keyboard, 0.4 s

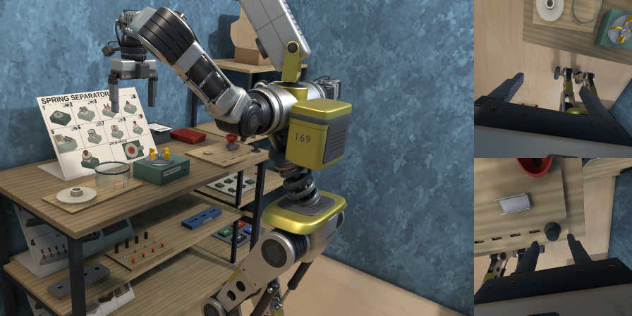R 128 482 1723, 0 100 0, 59 0 81, 55. L -257 241 1061, 0 100 0, 62 0 79, 110. Base. Camera 573, 3 33 94, 100 -8 0

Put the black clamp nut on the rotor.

R> f8 s1 e4 x6
